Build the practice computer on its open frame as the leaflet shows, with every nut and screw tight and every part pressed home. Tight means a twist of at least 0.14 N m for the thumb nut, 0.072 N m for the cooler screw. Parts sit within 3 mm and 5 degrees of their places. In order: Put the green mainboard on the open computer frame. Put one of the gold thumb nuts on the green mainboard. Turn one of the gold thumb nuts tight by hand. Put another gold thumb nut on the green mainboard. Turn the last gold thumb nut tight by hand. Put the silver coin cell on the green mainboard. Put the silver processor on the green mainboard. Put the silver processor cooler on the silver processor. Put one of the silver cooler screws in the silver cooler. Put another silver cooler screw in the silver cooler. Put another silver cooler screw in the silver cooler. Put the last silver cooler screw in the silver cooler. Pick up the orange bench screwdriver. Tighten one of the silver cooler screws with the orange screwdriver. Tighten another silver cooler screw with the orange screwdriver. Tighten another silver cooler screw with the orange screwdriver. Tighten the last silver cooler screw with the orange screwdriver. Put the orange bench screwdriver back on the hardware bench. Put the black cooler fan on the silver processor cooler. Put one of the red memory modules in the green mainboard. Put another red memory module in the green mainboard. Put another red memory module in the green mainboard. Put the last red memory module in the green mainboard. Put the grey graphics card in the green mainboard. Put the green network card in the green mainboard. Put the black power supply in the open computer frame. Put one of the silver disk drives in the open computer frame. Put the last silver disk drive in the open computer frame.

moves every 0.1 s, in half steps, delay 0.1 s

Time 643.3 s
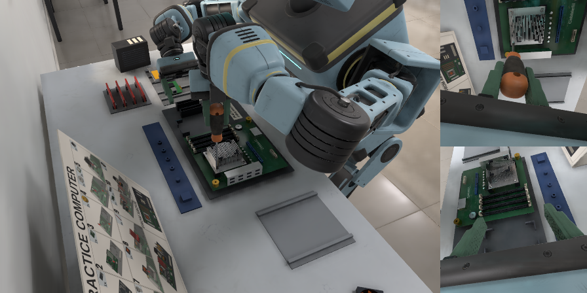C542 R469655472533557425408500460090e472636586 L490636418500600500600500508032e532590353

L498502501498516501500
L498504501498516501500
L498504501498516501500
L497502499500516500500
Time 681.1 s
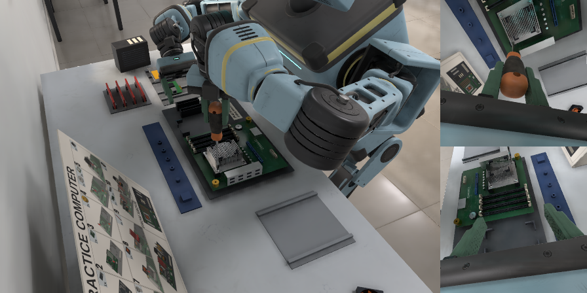C542 R469654472532557425408499460090e472636586 L490635418500600499600500494032e532588354

L499500498502412499500
L498498501500412500500
L500498500500410500500
L503500501500410500500
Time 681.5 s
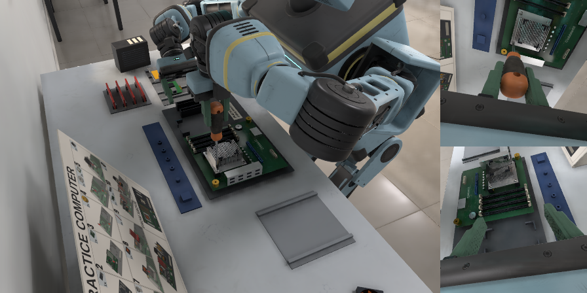C542 R469655472533557425408500460090e472636586 L490635418501600500582499558032e533584355

L500498500500410500500
L500500500500410500500
L499500498502410499500e508480505
L499500498502410499500
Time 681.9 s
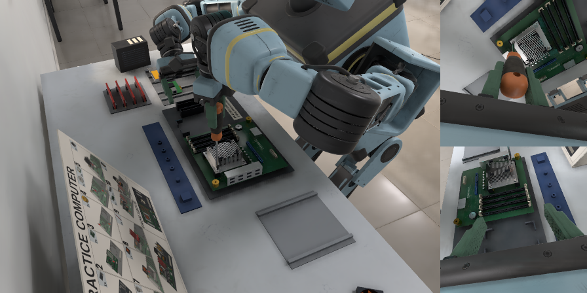C542 R469655472533557425408500460090e472636586 L490635418501600501527499596032e535581355

L498498501500410500500
L500500500500412500500e508478509
L500500500500412500500
L501498502500410500500e504492502
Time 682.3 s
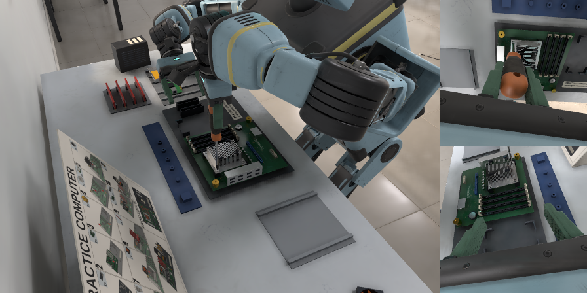C542 R469655472533557425408500460090e472636586 L490635418500600501460499592032e537576356

L498498501500410500500
L500500500500412500500
L500498500500410500500e499504498
L500498500500430500500
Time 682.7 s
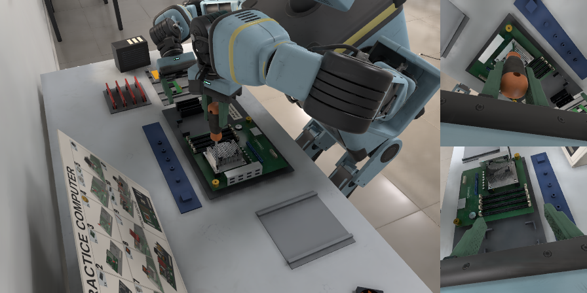C542 R469655472533557425408500460090e472636586 L490634418500600501411499546032e537576357

L500500500500466500500
hold
hold
hold
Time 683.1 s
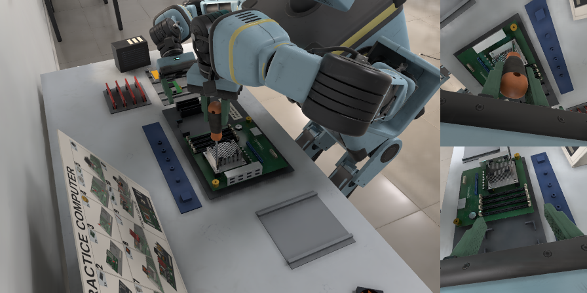C542 R469655472533557425408500460090e472636586 L490635418499600501405499532032e537576357

hold
L500502500
L500504500
L499504498
L499504498
L500504500
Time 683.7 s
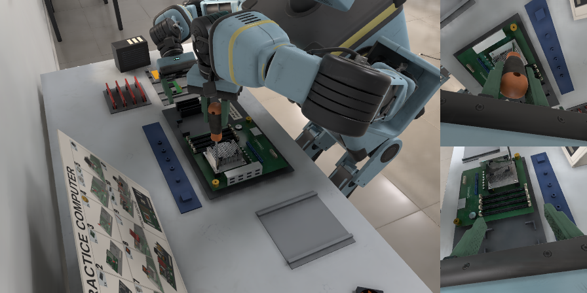C542 R469655472533557425408500460090e472636586 L490635418499600501405499532032e537576356

L500506500
L500506500
L500506500
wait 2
L500504500
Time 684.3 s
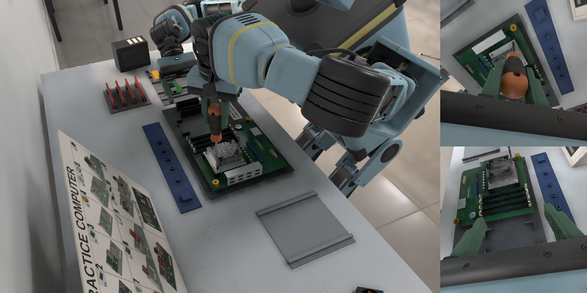C542 R469655472533557425408500460090e472636586 L490636418499600501405499532032e536576356

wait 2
L500506500
L500508500
hold
L499506498502512499500
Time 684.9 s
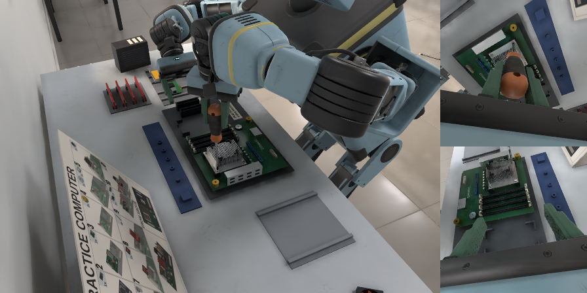C542 R469655472533557425408500460090e472636586 L490636418499600501405499532032e536577356

L499508498502536499500
L500508500500552500500
L500506500500558500500
L500508500500558500500
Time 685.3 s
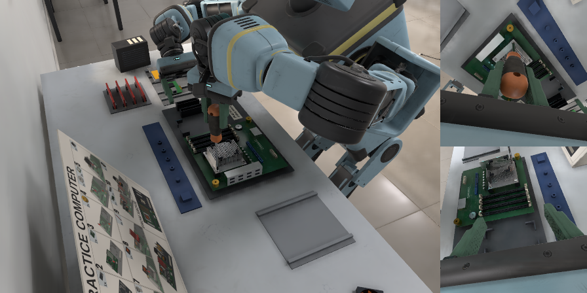C542 R469655472533557425408500460090e472636586 L490636418500600501422499562032e535580355

L500508500500558500500
L500506500500558500500
L500506500500558500500
L500508500500558500500
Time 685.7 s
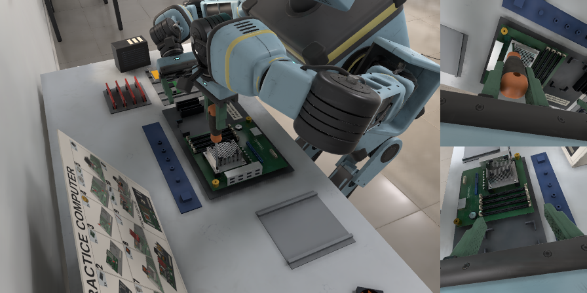C542 R469655472533557425408500460090e472636586 L490636418500600501455499589032e534583355

L500508500500558500500
L500508500500558500500
L498506497502558499500
L498508497502558499500
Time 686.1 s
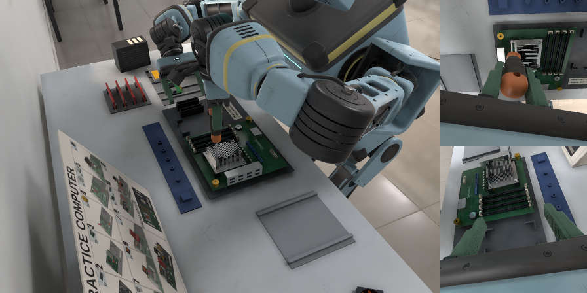C542 R469655472533557425408500460090e472636586 L490636418501600501496499600032e533587354

L500508500500558500500
L501506502498558501500
L500508500500558500500
L500508500500558500500
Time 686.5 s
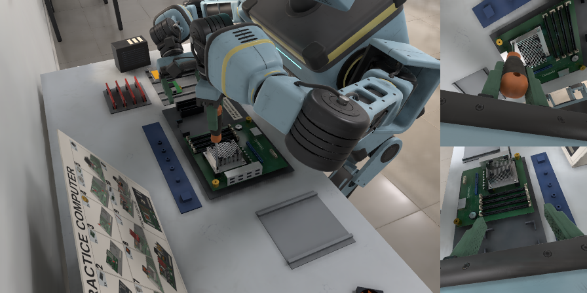C542 R469655472533557425408500460090e472636586 L490636418501600501539499592032e531590354

L500508500500558500500
L500506500500558500500
L500508500500560500500
L500508500500560500500
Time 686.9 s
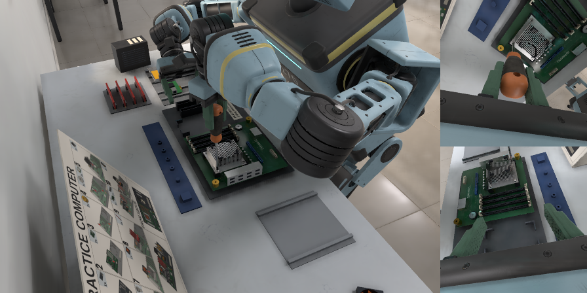C542 R469655472533557425408500460090e472636586 L490636418501600500574499567032e530593353

L500506500500558500500
L500508500500558500500
L500508500500558500500
L500508500500558500500
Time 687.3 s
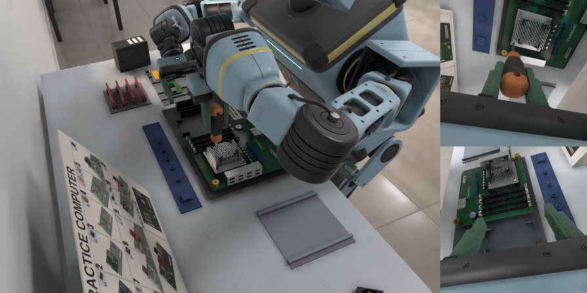C542 R469655472533557425408500460090e472636586 L490636418501600500595500530032e529596354

L500506500500558500500
L500506500500558500500
L500508500500558500500
L500508500500558500500
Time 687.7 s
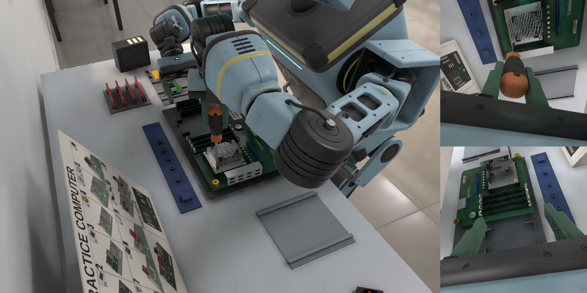C542 R469655472533557425408500460090e472636586 L490636418500600499599500487032e528599354

L500508500500558500500
L500508500500558500500
L500508500500558500500
L500506500500560500500
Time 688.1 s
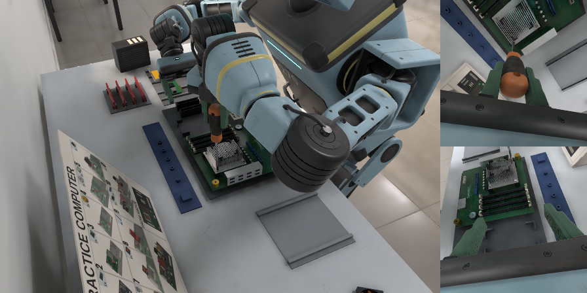C542 R469655472533557425408500460090e472636586 L490636418500600499585500447032e527602354

L500508500500560500500
L500508500500558500500
L500508500500558500500
L498508497502558499500
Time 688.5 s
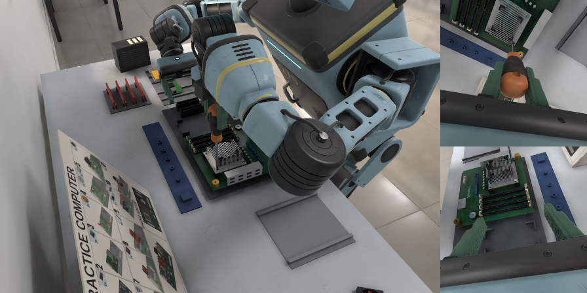C542 R469655472533557425408500460090e472636586 L490636418499600499554500416032e526605354

L498508497502558499500
L500506500500558500500
L501508502498558501500
L500508500500558500500
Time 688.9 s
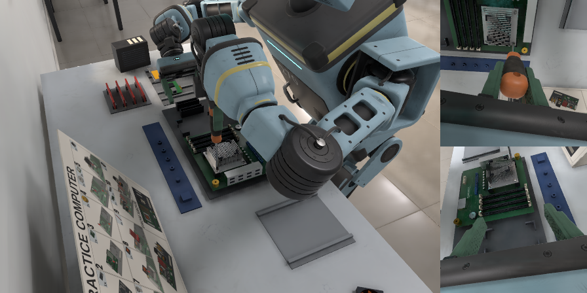C542 R469655472533557425408500460090e472636586 L490636418499600500513500401032e525607355

L500508500500558500500
L500506500500558500500
L500508500500558500500
L500502500500544500500
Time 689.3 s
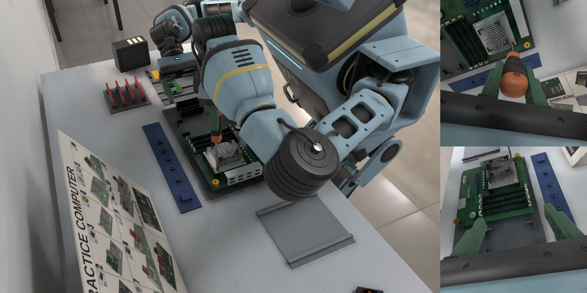C542 R469655472533557425408500460090e472636586 L490636418499600500471500404032e525609355

L500498500500518500500
L500496500500498500500
L500496500500492500500
L500498500500494500500
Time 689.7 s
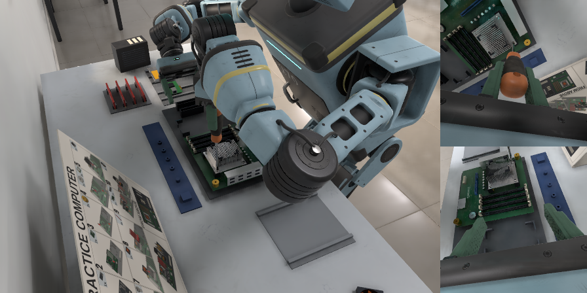C542 R469655472533557425408500460090e472636586 L490636418499600500466500406032e525610355

L500496500
L500494500500498500500
hold
L500496500
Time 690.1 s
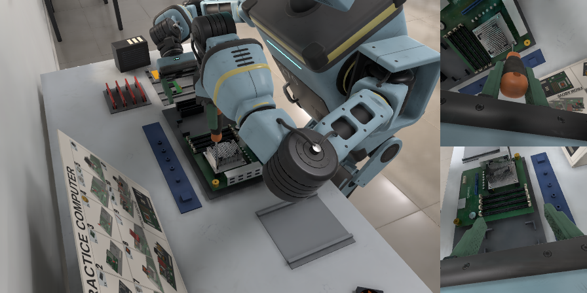C542 R469655472533557425408500460090e472636586 L490635418499600500468500405032e525609355

hold
hold
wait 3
Le502492499
hold
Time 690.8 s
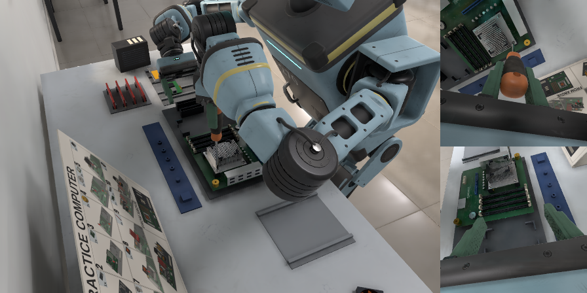C542 R469655472533557425408500460090e472637586 L490635418499600500468500405032e525608355

L500498500500480500500e510470497
L501498502500444500500e516444492
L502500499500418500500e527428491
L501502497502412499500
